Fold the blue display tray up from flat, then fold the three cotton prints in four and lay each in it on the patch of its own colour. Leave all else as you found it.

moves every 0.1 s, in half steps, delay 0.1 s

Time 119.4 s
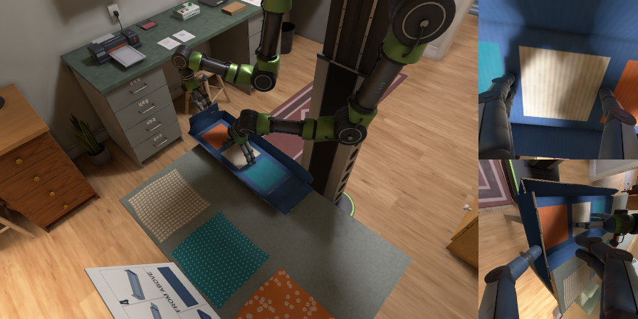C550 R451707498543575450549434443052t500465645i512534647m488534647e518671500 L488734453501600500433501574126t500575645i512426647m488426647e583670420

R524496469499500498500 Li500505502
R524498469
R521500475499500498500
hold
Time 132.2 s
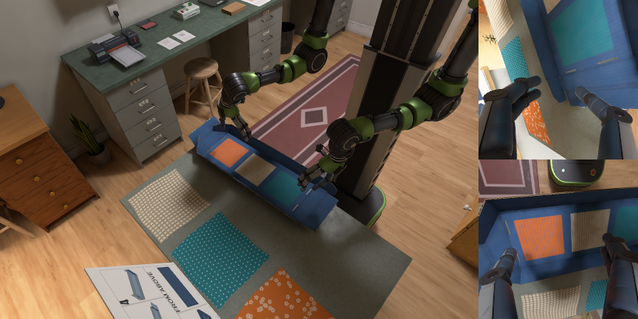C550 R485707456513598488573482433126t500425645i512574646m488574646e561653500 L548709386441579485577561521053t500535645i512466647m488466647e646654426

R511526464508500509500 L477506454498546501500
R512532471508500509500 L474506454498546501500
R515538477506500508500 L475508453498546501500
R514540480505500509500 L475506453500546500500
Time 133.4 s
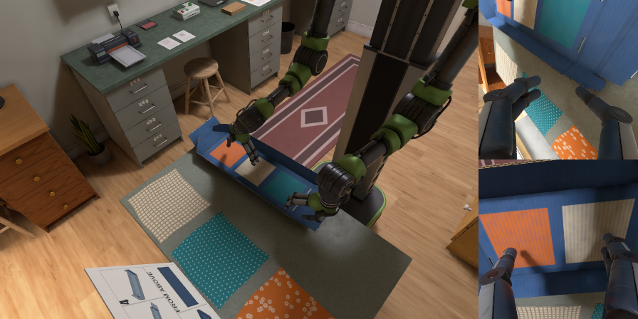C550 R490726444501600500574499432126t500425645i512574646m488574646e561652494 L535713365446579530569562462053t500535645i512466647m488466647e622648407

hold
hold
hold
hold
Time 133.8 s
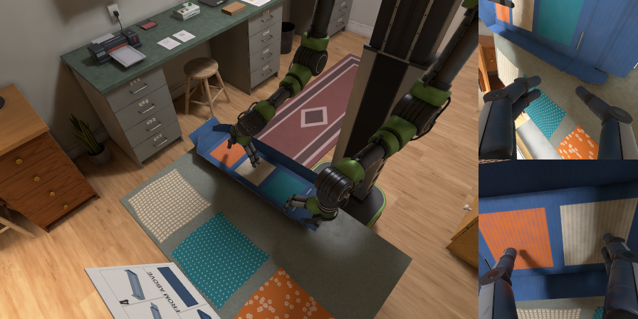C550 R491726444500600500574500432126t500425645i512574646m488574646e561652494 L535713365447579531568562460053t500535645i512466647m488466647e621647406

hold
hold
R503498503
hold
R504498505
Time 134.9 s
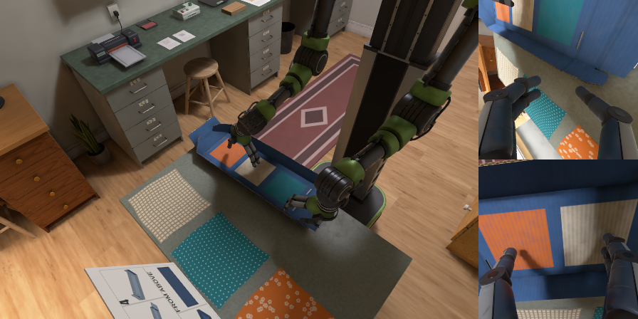C550 R491726445500600500574500432126t500425645i512574646m488574646e561652494 L534713365447579531568562460053t500535645i512466647m488466647e621647406

R498512501
R498512501
R498514501
R500514500
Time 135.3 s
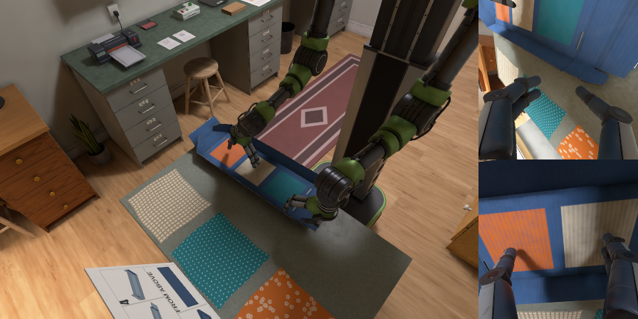C550 R490728445500600500574500432126t500425645i512574646m488574646e561652494 L534713365447579531568562460053t500535645i512466647m488466647e621647406

R500514500
R501514502
R500514503
R498514501
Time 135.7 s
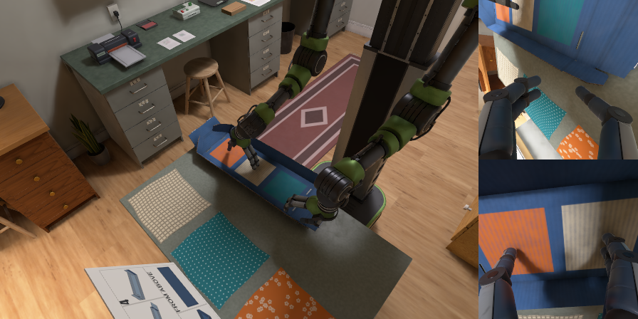C550 R490731444501600500574500432126t500425645i512574646m488574646e560652493 L534713365447579531568562460053t500535645i512466647m488466647e621647406

R498514501
R498514501
R498512501500500503500
R500510500
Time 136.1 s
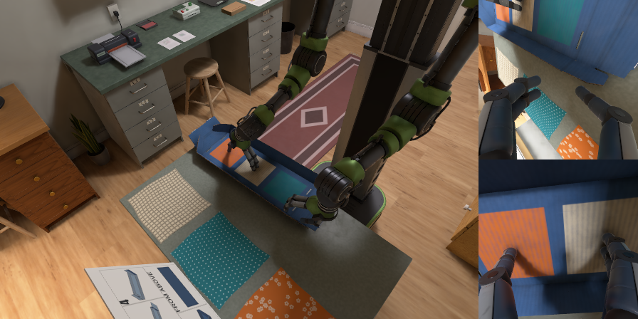C550 R490733444501600500574500432126t500425645i512574646m488574646e559651493 L534713365447579531568562460053t500535645i512466647m488466647e621647406

R503498500500500500500
hold
R501498502m500499501
Rt500500501i500499501
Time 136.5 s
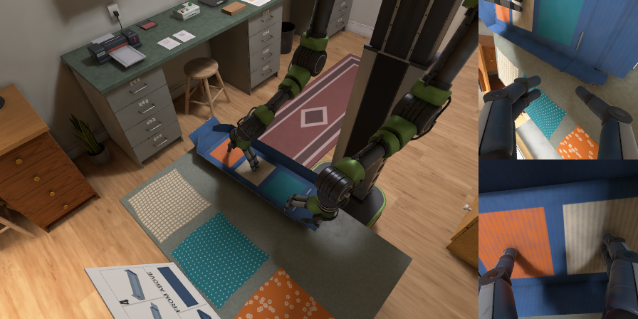C550 R490733444500600500574500432126t500425645i512574646m488574646e559651493 L535713365447579531568562460053t500535645i512466647m488466647e621647406

hold
Rm500499500
Rt500501500i500499500
R501508502i500499500m500499500
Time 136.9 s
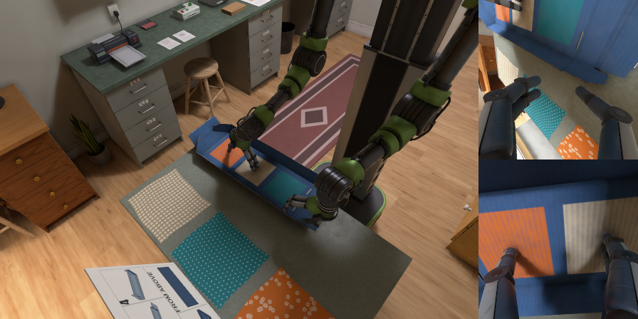C550 R490733444500600500574500432126t500425646i512574647m488574647e559651493 L535713365447579531568562460053t500535645i512466647m488466647e621647406

R501512502498500501500
R501514502i500499500
hold
R501514502
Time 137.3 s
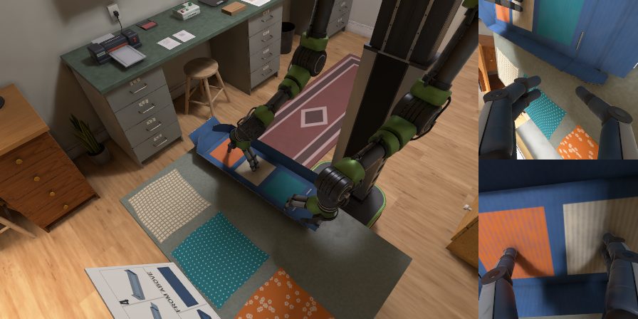C550 R490733444500600500574500432126t500424645i512575646m488575646e559651493 L535713365447579531568562460053t500535645i512466647m488466647e621647406

R501516502
Ri500498501m500498501
Rt500502501
hold
Ri500497501m500497501
hold
Rt500503501
hold
Ri500497502m500497501
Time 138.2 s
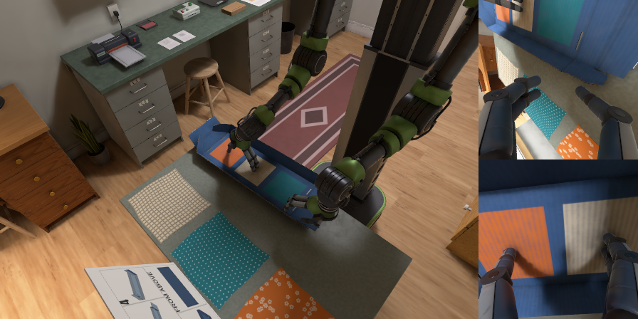C550 R490734444500600499574500432126t500424645i512575646m488575646e559651492 L535713365447579531568562460053t500535645i512466647m488466647e621647406

L496504498500510500500
L490510495499522498500
Ri500496502m500496502 L487516490499534498500
Rt500504502 L485520489499540498500
L485522489499542498500
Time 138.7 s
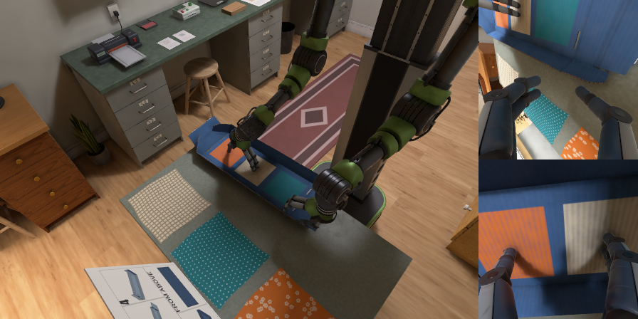C550 R490734444500600499574500432126t500424645i512575647m488575646e559651492 L533714364451579537563561452053t500535645i512466647m488466647e616644402

L485522492499542498500
L492526496497542497500
L500534503496542498500
L508542509496542498500
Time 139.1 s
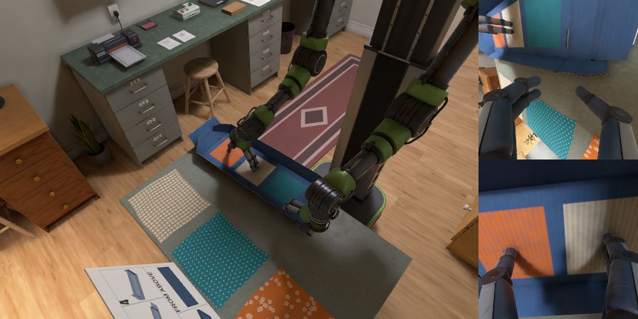C550 R490734444500600499574500432126t500424645i512575647m488574646e559651492 L532718363462579547550561438053t500535645i512466647m488466647e610640398

Ri500495502 L512546514496542498500
L518540521499534498500
Rt500505502 L526530530499520498500
Ri500495501m500496502 L530514535499506498500
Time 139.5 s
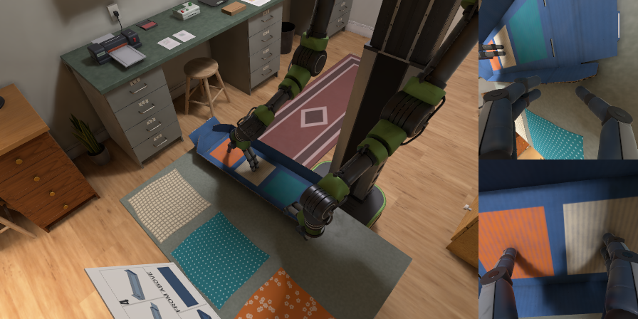C550 R490734444500600499574500432126t500424645i512575647m488574646e559651492 L534725365473580553536559428053t500535645i512466647m488466647e607638397

Rm500495502 L531498537497496500500
L528486539497490500500
Ri500495502 L525480542496488498500
L518478545497488497500
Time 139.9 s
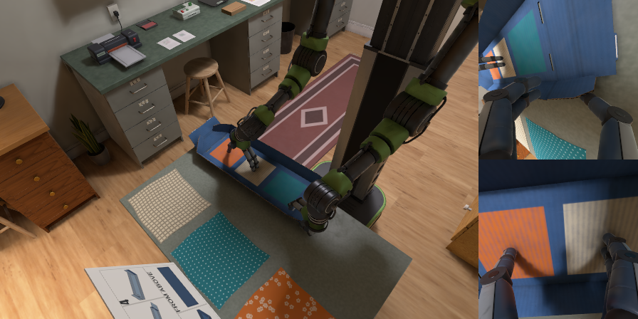C550 R490734444500600499574500432126t500424645i512574646m488574647e559651492 L539725371473581551537558428053t500536645i512466647m488466647e616644404

L512478548497488497500
L502480551499486498500
L494482552499484498500
Ri500494502 L486486551497484497500
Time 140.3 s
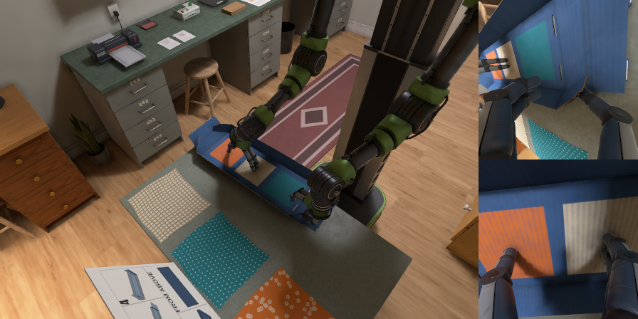C550 R490734444500600499574500432126t500424645i512574646m488574646e559651492 L541722378470583548543556430053t500536645i512466647m488466647e621648410

Rt500506502 L477488551497482497500
L471492546497482497500
Rm500494502 L465494543499482498500
Ri500494503 L462498535499484498500
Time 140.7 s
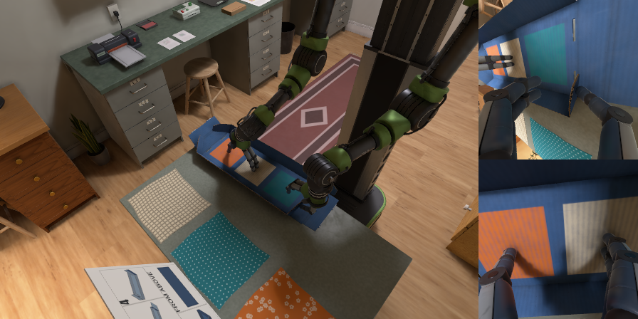C550 R490734444500600499574500432126t500424645i512574646m488575646e559651492 L537720386467584543551554433053t500536645i512466647m488466647e622649413

L462500530499484498500
L485500507500496500500t500499501
L521500482501510502500
Rt500506503 L545504451503524503500
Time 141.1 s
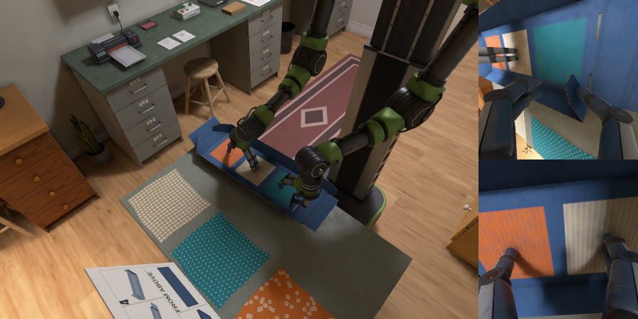C550 R489734444500600499574499432126t500425645i512575647m488574646e559651492 L533720389465584540555554436053t500536646i512466647m488466647e620648414

L554512428505530503500t500499500
L550508429505518503500
L547498444501496502500t500500499
L545488467500478500500
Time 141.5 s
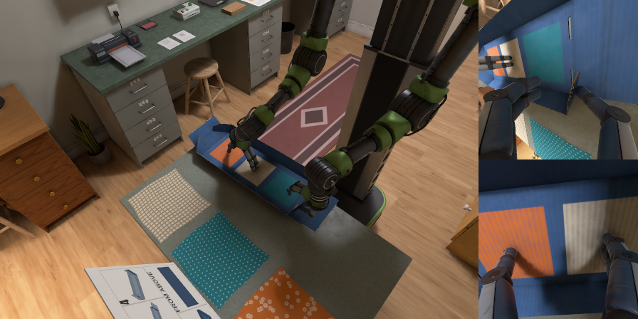C550 R490733444500600499574500432126t500424645i512574647m488574646e559651492 L541721379468582547546557432052t500535646i512466647m488466647e622648410

Ri500493502 L547482484499468498500
L551480507500466500500
L557482536501468502500
L562484558501470502500
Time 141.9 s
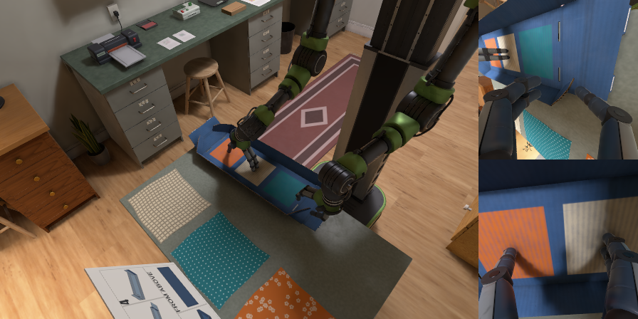C550 R490734444500600499574500432126t500424645i512574646m488574646e559651492 L550718378460582540558557441052t500535645i512466647m488466647e631651415

Rt500507503 L564484569501472502500
L552488558501478502500
Ri500493503
hold
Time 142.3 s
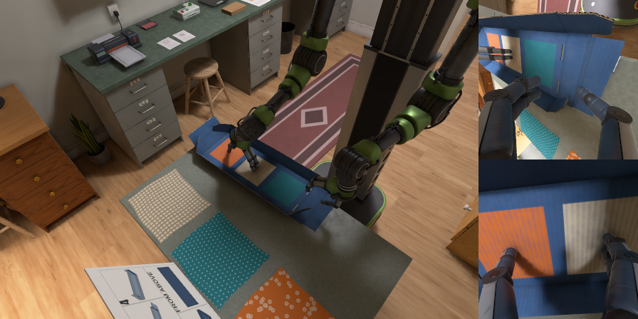C550 R490733444500600499574500432126t500424646i512574646m488574646e559651492 L558716386455582535564557449052t500535645i512466647m488466647e644654424

L501500504
Rt500507502
hold
hold
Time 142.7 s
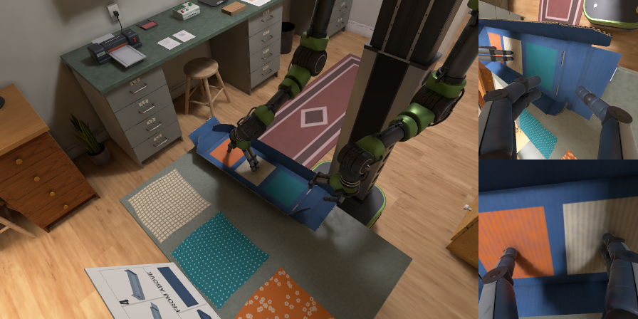C550 R490733444500600499574500432126t500425645i512574647m488574646e559651492 L559716387454582535565558450052t500535645i512466647m488466647e644654424

Rm500494503
L498500501
Rt500507503 L496502501
hold
hold
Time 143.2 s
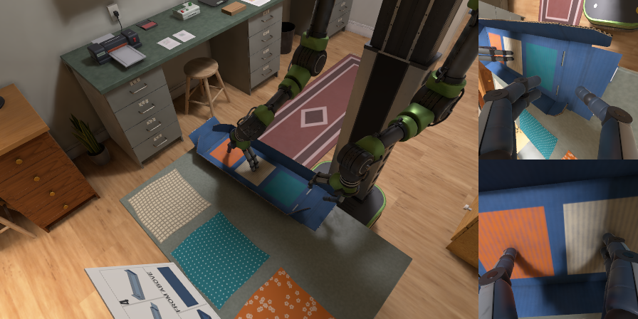C550 R489734444500600499574499432126t500425645i512574647m488574647e559651492 L558716387454582535565558450052t500535645i512466647m488466647e644654424

L498500501
hold
Rm500493502
L505500506500498500500
L521498524500492500500
Rt500508503 L539498546501488502500
